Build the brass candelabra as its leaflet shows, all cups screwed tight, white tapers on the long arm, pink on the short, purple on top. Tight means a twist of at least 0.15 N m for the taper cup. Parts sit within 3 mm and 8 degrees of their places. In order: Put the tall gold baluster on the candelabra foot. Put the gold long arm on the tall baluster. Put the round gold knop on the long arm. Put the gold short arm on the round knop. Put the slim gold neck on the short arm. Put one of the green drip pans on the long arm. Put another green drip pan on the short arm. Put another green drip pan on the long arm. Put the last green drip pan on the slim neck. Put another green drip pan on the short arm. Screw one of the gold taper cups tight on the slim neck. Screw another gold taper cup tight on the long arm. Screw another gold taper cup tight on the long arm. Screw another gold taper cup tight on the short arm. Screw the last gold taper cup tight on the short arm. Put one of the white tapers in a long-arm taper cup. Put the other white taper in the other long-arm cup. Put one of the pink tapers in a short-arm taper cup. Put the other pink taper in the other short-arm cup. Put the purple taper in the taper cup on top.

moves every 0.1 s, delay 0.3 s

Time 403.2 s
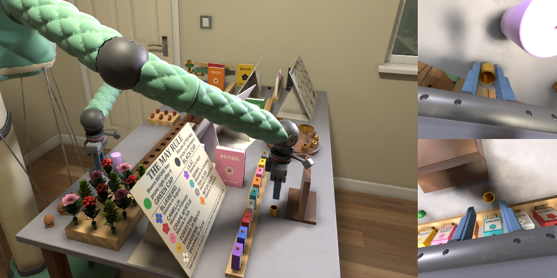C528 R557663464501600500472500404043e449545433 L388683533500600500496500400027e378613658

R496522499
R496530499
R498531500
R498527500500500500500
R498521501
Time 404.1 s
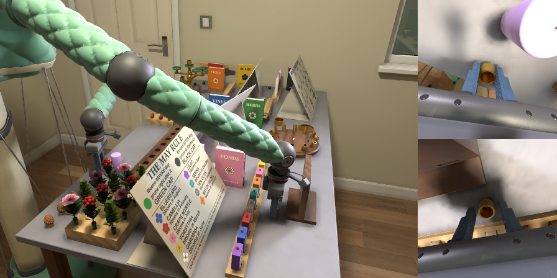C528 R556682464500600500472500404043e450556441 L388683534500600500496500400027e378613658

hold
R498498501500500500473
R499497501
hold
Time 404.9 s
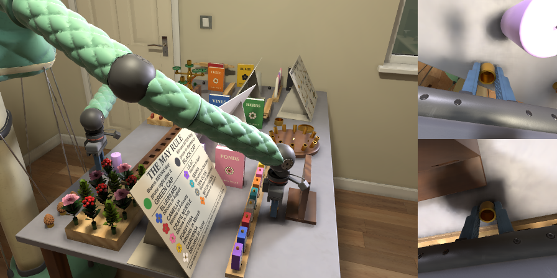C528 R556683464500600500472500404027e451557442 L388683533500600500496500400027e378613658

hold
R499485500 L499484501
R498471501 L499468501500498500500
R496459505 L501451502500494500500
R492454513 L502440504500489500500
R486450524 L506433508500484500500
R482446534e499476487 L510432514500481500500e505493505
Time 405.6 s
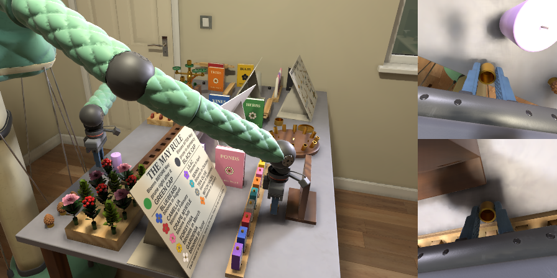C528 R556676464500600500471500404027e449551436 L388675534500600500498500400027e380611659

R479447539e499477490 L516436521501479500500e510487511
R479445541 L523439528501477500500e524470519
R479446541 L528446535500475500500e531456529
R479446541 L531454540500474501500e522459535
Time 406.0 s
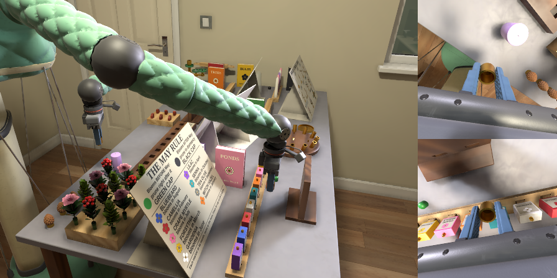C528 R550656474501600500472500404027e446539427 L392648538500600499521499402027e382607664

R479446542 L536461546500473501500e515458541
R479449542 L539469551501472500500e507462544
R481456536 L543477555501471500500e504458547
R484463529 L545484555500470500500e495469543
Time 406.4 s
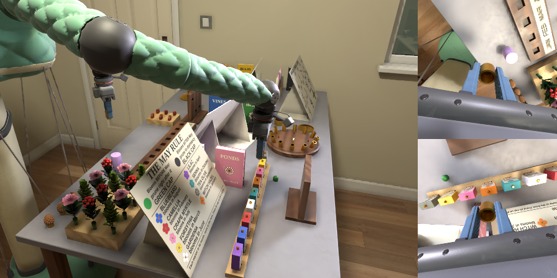C528 R543637489501600500472500404027e444532423 L402629550500600499550499414027e390595674

R489472521 L547490554500470500500
R492482514 L544496552500470500500
R495489507 L546497553500469500500
R497495503 L547497554501468499500
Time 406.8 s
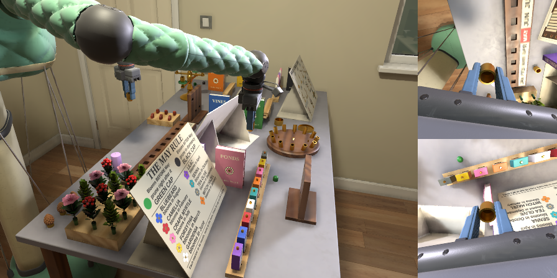C528 R536619503501600500471500404027e444527422 L420619572500600500581500442027e391579693

L545498554501468499500
L544498555500467499500
L543499557500466500500
L542499559500467500500
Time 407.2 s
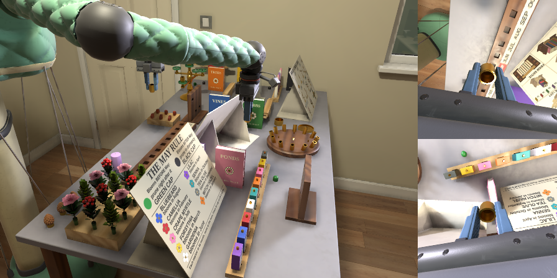C528 R534615507500600500471500404027e444526422 L442618597500600500599500488027e381577707

L539499559501467499500
L538499560501466499500
L535498559500467499500
L534498562500466500500
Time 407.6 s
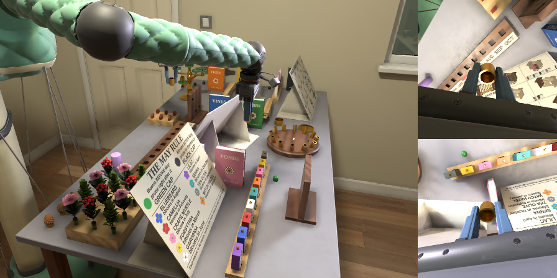C528 R534615507500600500472500404027e444526422 L459618617499600499595501530027e376576712

L531498564501467500500e500494505
L529498566501467500500e501493504
L527497567501466499500e501494503
L523498566500467499500e502496501
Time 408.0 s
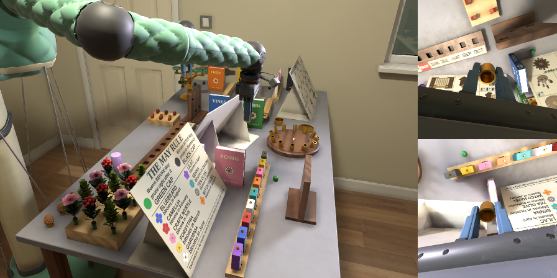C528 R534615507500600500472500404027e444526422 L475618643500600499569501572027e372575716

L520498568500467499500e503495501
L516499569501468500500
L512498571501468500500
L508498571501469499500
